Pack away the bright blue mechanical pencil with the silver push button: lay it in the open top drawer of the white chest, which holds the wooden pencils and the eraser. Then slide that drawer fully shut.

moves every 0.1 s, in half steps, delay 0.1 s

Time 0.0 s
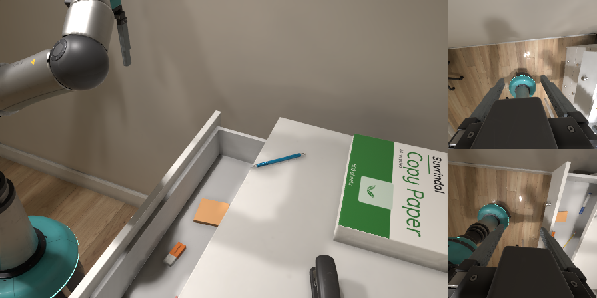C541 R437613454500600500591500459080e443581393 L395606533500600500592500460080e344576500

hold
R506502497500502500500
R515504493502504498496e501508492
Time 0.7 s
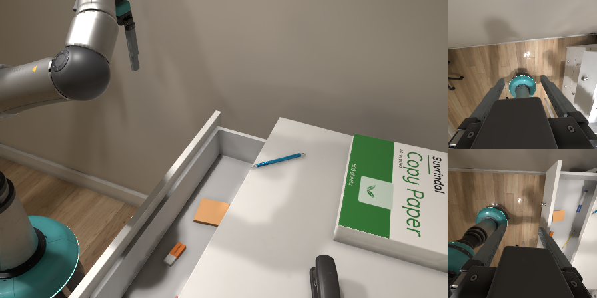C541 R446616450502600502588499452073e444586389 L395606533500600500592500460080e344576500

R567522480505518493500e493518475
R565520478505516493497e487506472
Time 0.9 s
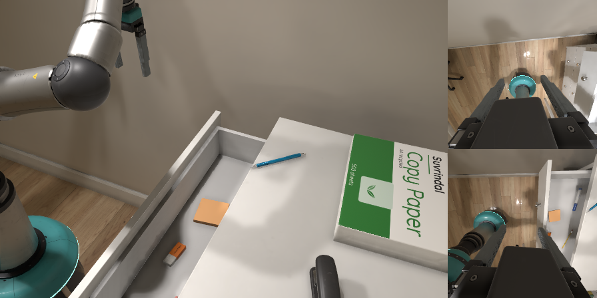C541 R454618448505600504584498446070e443588386 L395606533500600500591500460080e344576500

R565520476505516493500e480492469
R567520476505518493496e474480470
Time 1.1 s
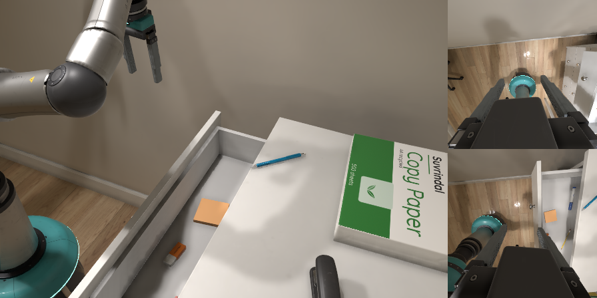C541 R461620446507600506581498442067e441588382 L395605533500600500592500460080e344576500

R567522476505518493500e471472477
R567524476505516493497e474476482
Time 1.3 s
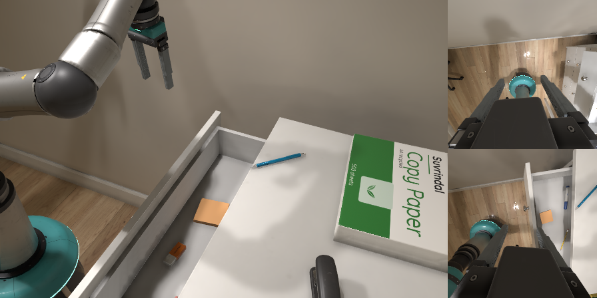C541 R468623443510599507577497436063e438585380 L395606533500600500592500460080e344576500

R567524476505516493500
R564522474505518493497
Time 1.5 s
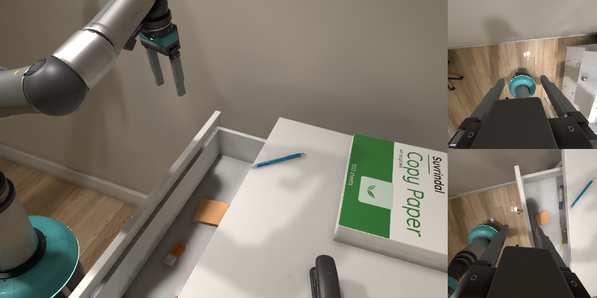C541 R475626441512599508573497431060e437584378 L395606533500600500591500460080e344576500

R563522476505518495500
R561520479505516495496
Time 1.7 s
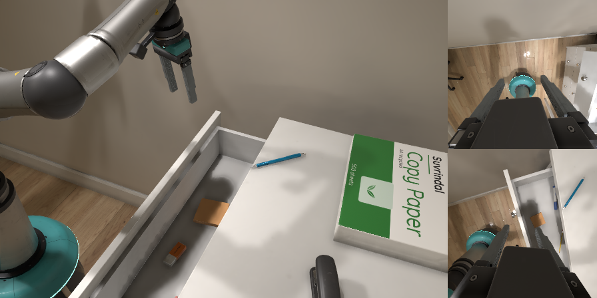C541 R483628438515598509568497426057e437585378 L395605533500600500591500460080e344576500

R563520478505516493500
R567522478505518493497
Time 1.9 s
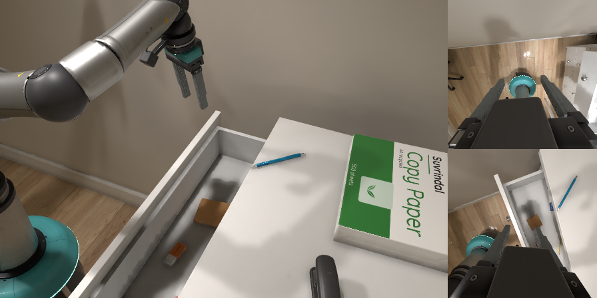C541 R488630436516598510564497424053e438586378 L395605533500600500591500460080e344576500

R569524477505518493500
R569526479505516493497
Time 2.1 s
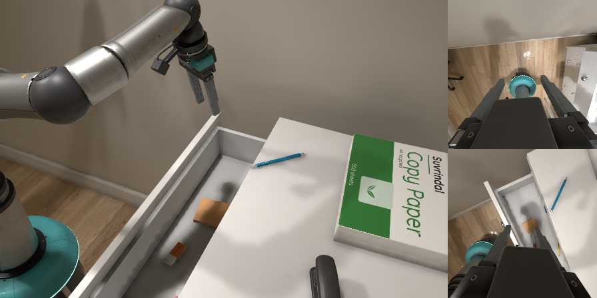C541 R497633433520597511557497418050e439588379 L395605533500600500591500460080e344576500

R567522478505516493500
R565520476505518493497
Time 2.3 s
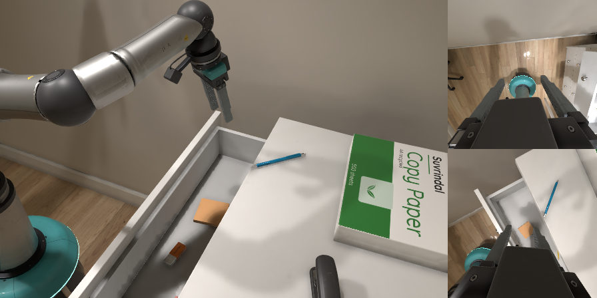C541 R505636431523597512552498415047e441590380 L395605533500600500591500460080e344576500

R566520474505518493500
R568520473505516493497
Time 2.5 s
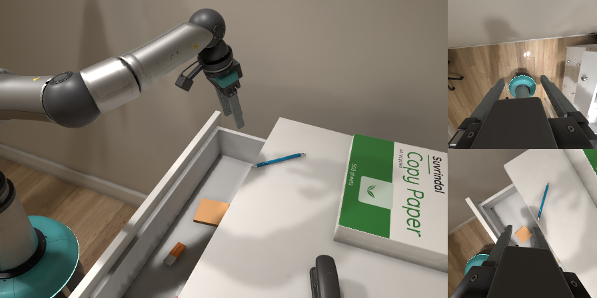C541 R512638428526596512546499411044e443592382 L395605533500600500591500460080e344576500

R563518476505516493500
R552514483503514493500
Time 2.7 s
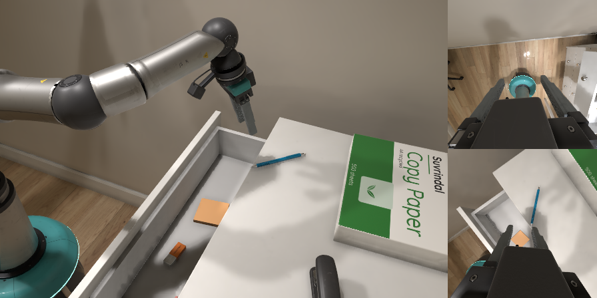C541 R519640425529595512541500409041e445595384 L395605533500600500591500460080e344576500

R540512487503512495500
R531510490504508497500
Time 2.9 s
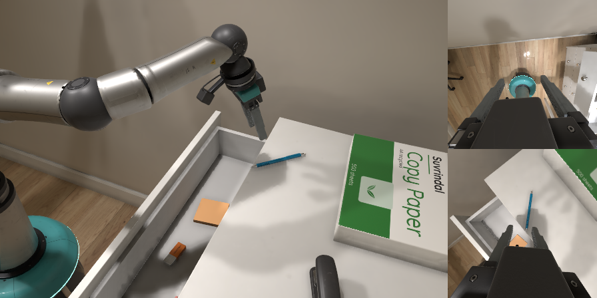C541 R524641424531594512537500407041e446597386 L395605533500600500591500460080e344576500

R519508493502504498500
R508504497500502498503
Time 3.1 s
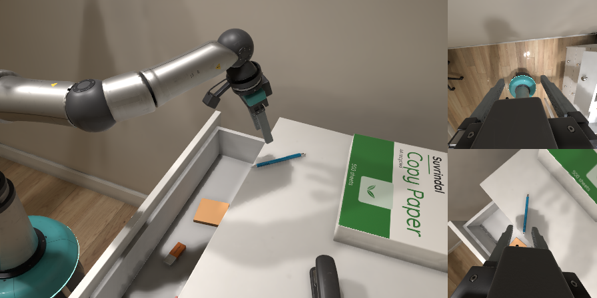C541 R526642423531594512535501406041e447598387 L395606533500600500591500460080e344576500

hold
R500498500500500500497
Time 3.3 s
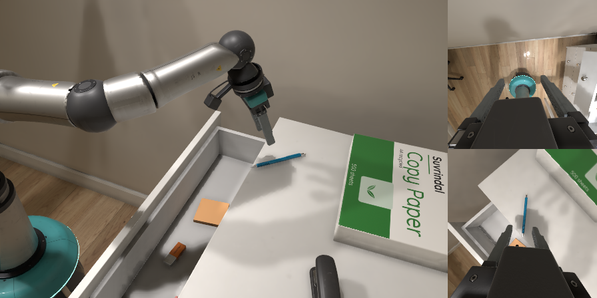C541 R526642423532594512535500406044e447598387 L395605533500600500592500460080e344576500

hold
hold
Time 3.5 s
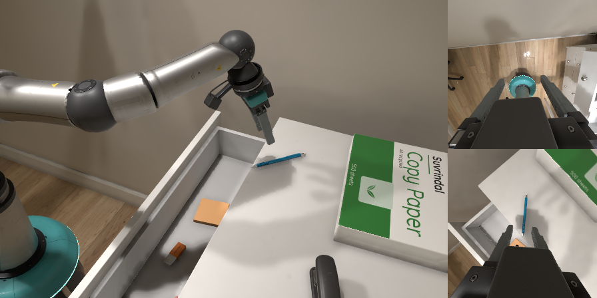C541 R526642423532594512535501406040e447598387 L395605533500600500592500460080e344576500

hold
hold
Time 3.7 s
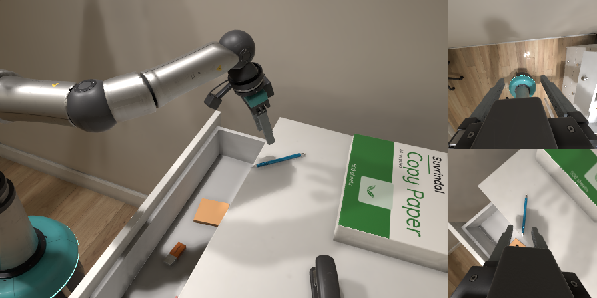C541 R526642423532594512535500406040e447598387 L395606533500600500591500460080e344576500

hold
hold
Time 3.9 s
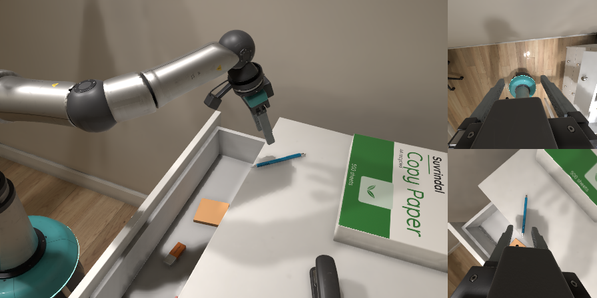C541 R526642423532594512535500406040e447598387 L395606533500600500591500460080e344576500

hold
hold
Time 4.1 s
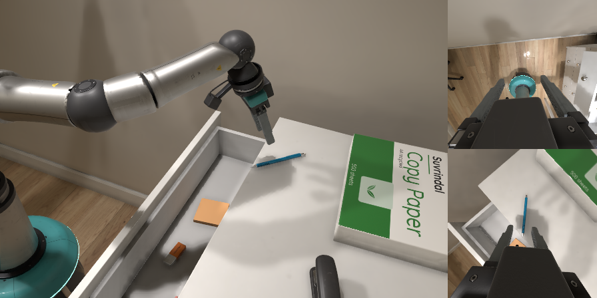C541 R526642423532594512535500406040e447598387 L395606533500600500591500460080e344576500

R502506500
R506512501500500500503
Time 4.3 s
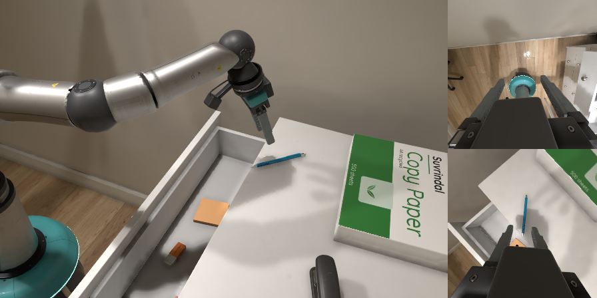C541 R526642423532594512535500406040e447598387 L395606533500600500591500460080e344576500

R508518501
R510522500500500500497
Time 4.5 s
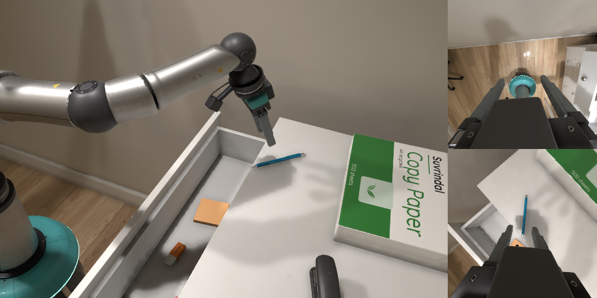C541 R527645423532594512535500406043e448600388 L395606533500600500591500460080e344576500

R512524500
R514528501
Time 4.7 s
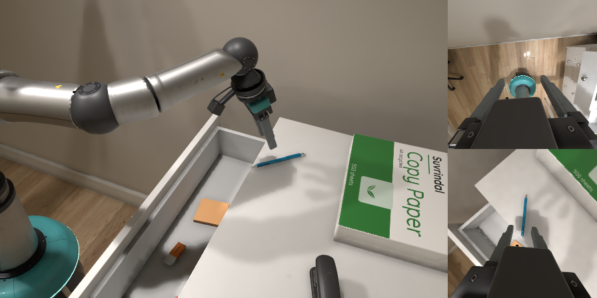C541 R528646423532594512535501406038e448600388 L395605533500600500591500460080e344576500

R514528501
R516528501
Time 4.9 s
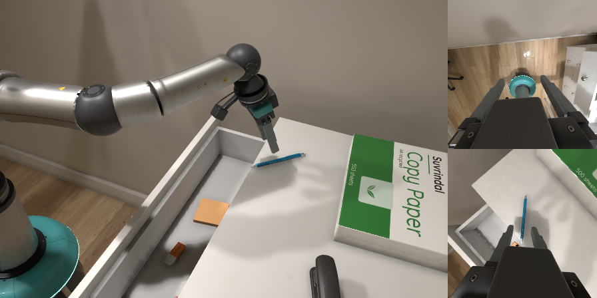C541 R530650423531594512535501406038e449603390 L395606533500600500591500460080e344576500

R516528499
R516530501500500498503
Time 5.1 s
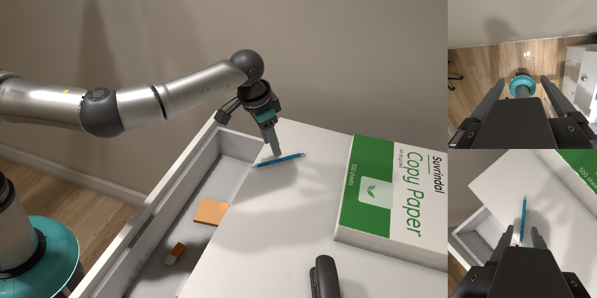C541 R532654423531594512535501406038e450606392 L395606533500600500591500460080e344576500

R515530503
R515530505498500500495
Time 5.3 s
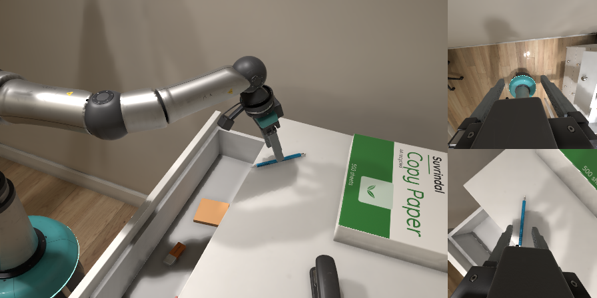C541 R533657423532594512535500406041e451608393 L395605533500600500591500460080e344576500

R511528506
R507526505
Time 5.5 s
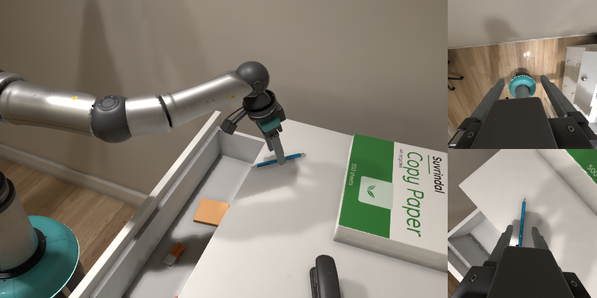C541 R535660424531594512535500406036e452613396 L395606533500600500591500460080e344576500

R506516501
R505512503
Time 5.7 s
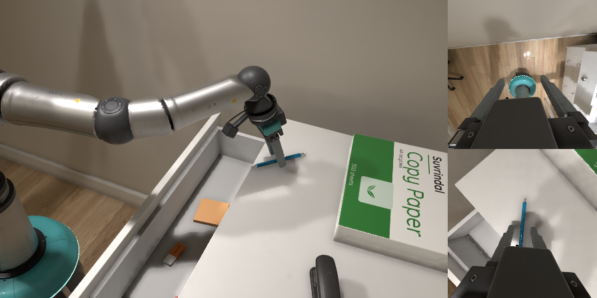C541 R535662424532594512535500406036e452613397 L395605533500600500592500460080e344576500

hold
hold
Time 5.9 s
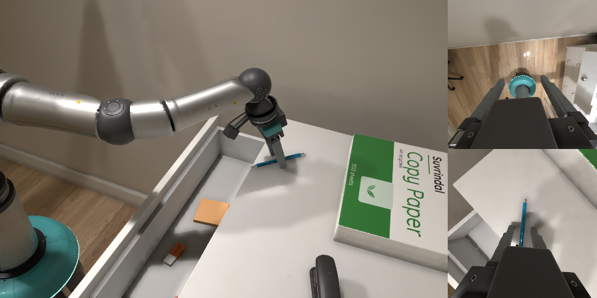C541 R536663425532594512535500406036e452614398 L395606533500600500592500460080e344576500

hold
R500500500500500500494
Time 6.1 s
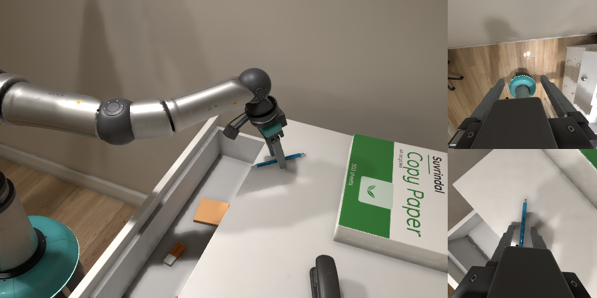C541 R536663425532594512535500406036e452614398 L395605533500600500592500460080e344576500

hold
R500500500500500500494
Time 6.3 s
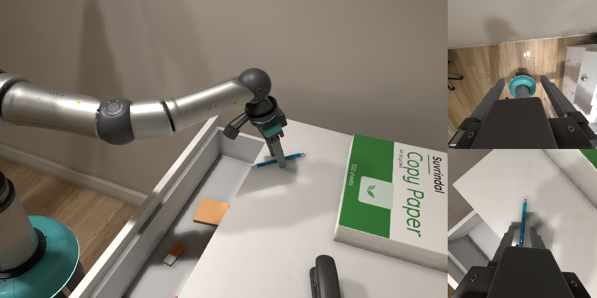C541 R536663425532594512535500406030e452614398 L395605533500600500592500460080e344576500

R500500500500500500494
R500500500500500500494
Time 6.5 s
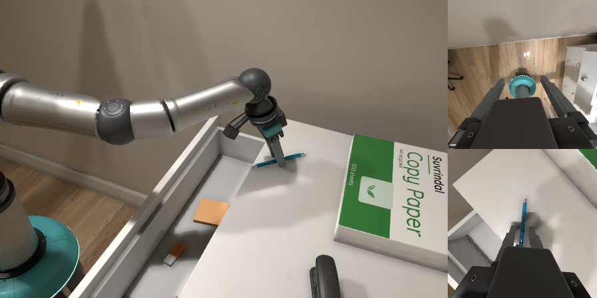C541 R536663425532594512535500406024e452614398 L395606533500600500591500460080e344576500

R500500500500500500494
R500500500500500500494
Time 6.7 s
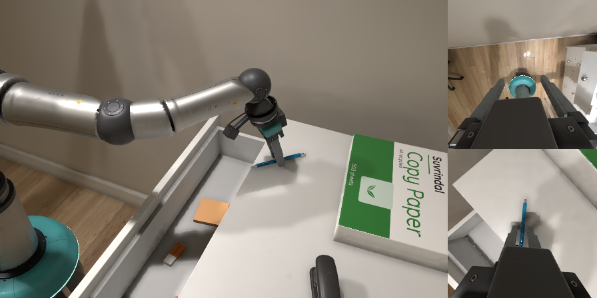C541 R536663425532594512535500406018e452614398 L395606533500600500591500460080e344576500

R500500500500500500494
R500500500500500500494
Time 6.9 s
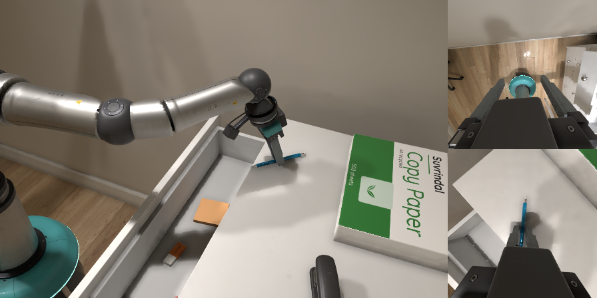C541 R536663425532594512535500406012e452614398 L395606533500600500591500460080e344576500

hold
R500500500500500500497
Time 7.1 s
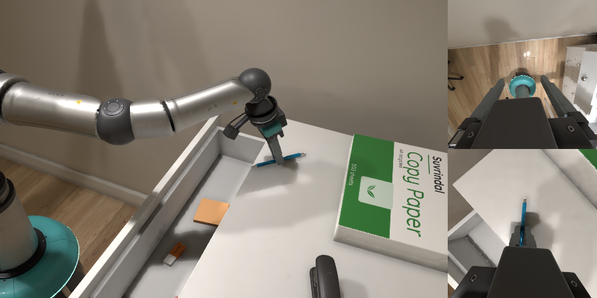C541 R536663425532594512535500406009e452614398 L395606533500600500591500460080e344576500

hold
hold
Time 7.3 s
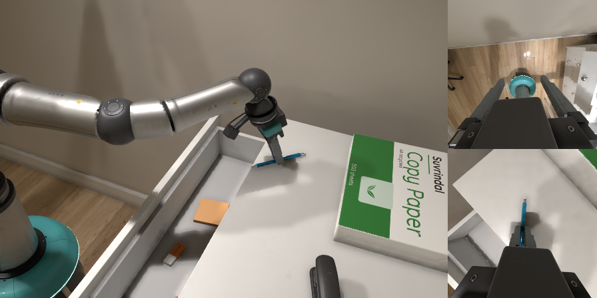C541 R536663425532594512535500406008e452614398 L395606533500600500591500460080e344576500

hold
hold
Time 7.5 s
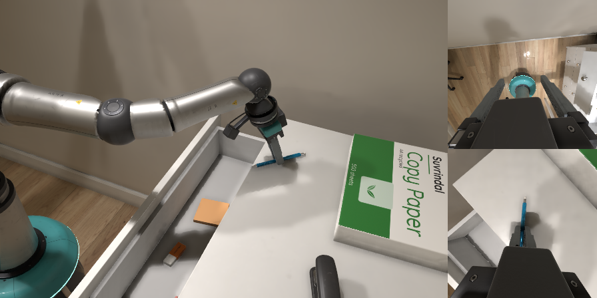C541 R536663425532594512535500406008e452614398 L395606533500600500591500460080e344576500

hold
R500492498
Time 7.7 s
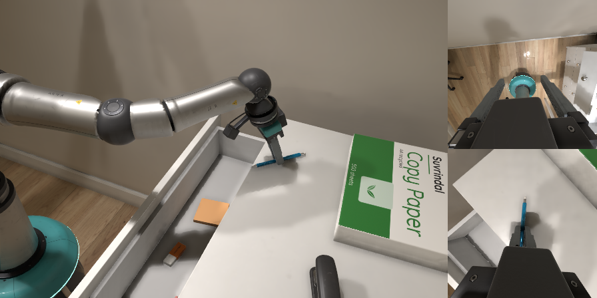C541 R536663425532594512535500406008e452614398 L395606533500600500591500460080e344576500

R498482498
R494470501
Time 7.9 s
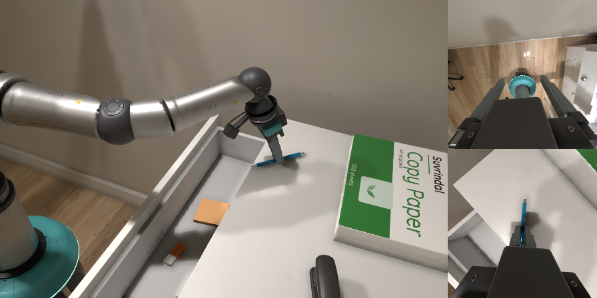C541 R535661424532594512535500406008e452614398 L395606533500600500591500460080e344576500

R491464504
R485464507500494500500
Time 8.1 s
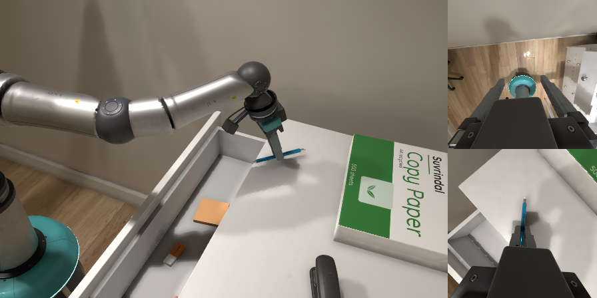C541 R534657425532594512535500406008e452613397 L395606533500600500591500460080e344576500

R480470514500488500500
R472476523500480500500
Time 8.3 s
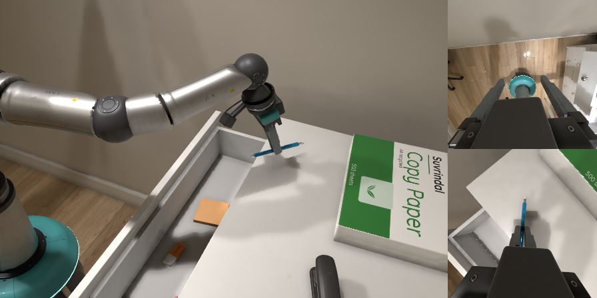C541 R532654426531594513539500408008e452610395 L395605533500600500592500460080e344576500

R465480529500474500500
R462486527502474500500
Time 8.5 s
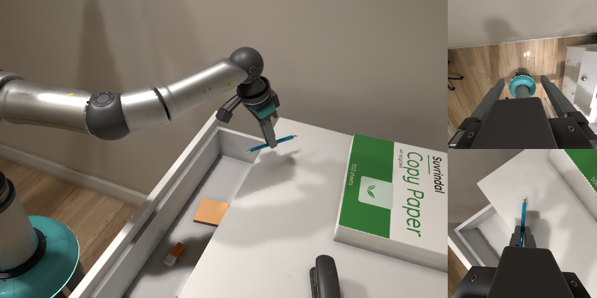C541 R529651429530594516548499412008e450605391 L395606533500600500591500460080e344576500

R466494526502474502500
R468498524500474502500
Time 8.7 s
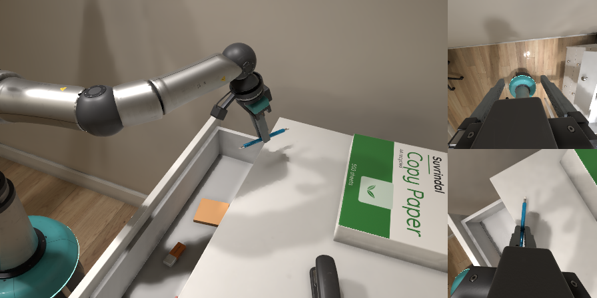C541 R525650432528594519556500417008e448602389 L395605533500600500592500460080e344576500

R470500526500474502500
R470498526500474500500
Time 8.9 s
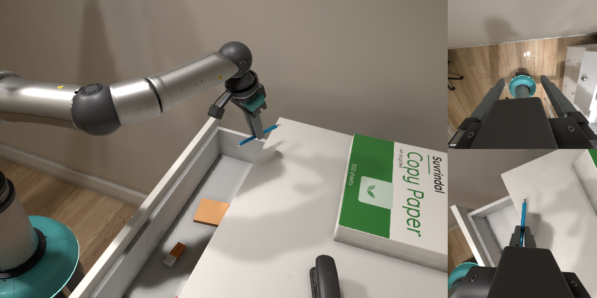C541 R521650435526594522564500423008e448600388 L395606533500600500591500460080e344576500

R470500526500472500500
R472502523500472500500
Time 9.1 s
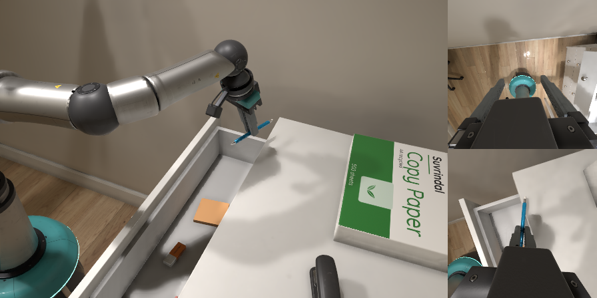C541 R518650438524594524572500430008e447600387 L395606533500600500591500460080e344576500

R472502523502474500500
R470506524500474502500
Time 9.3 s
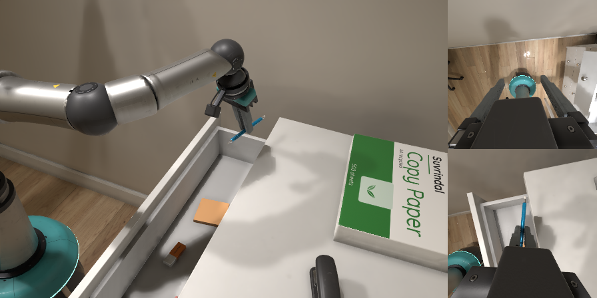C541 R515651440521594527578500438008e446599386 L395606533500600500591500460080e344576500

R472510523500474502500
R474524523500474500500
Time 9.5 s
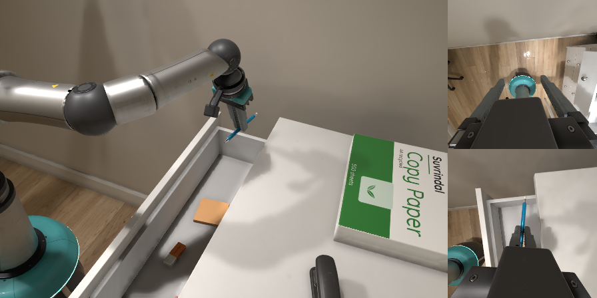C541 R512652443518594529584500446008e446599386 L395606533500600500591500460080e344576500

R477536520500476500500
R483544517500480500500
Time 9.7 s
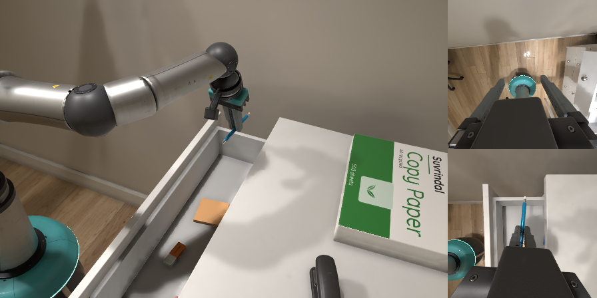C541 R510655445516594530588500452008e446599385 L395606533500600500591500460080e344576500

R488548512500486500500
R493550505
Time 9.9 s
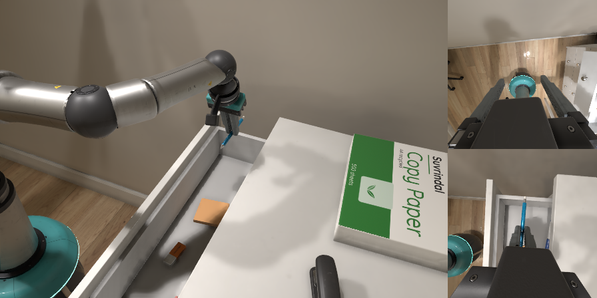C541 R508661447514594531591500459008e447601386 L395606533500600500591500460080e344576500

R496552501
R498552498
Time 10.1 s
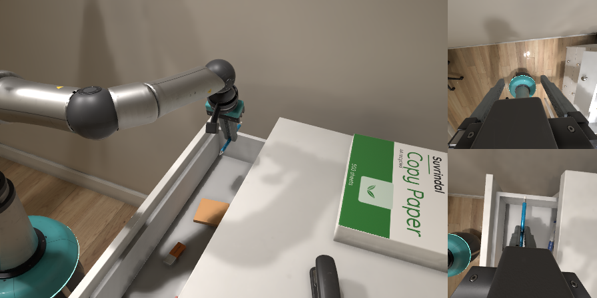C541 R507667447514594531592500460008e447601386 L395605533500600500591500460080e344576500

R496550499
R496552501
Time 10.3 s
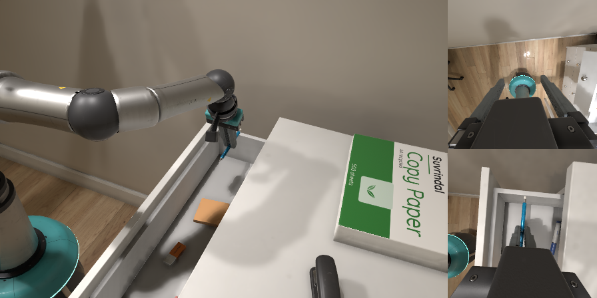C541 R507672447514594531591500460008e447602386 L395605533500600500591500460080e344576500

R498552502
R500552502
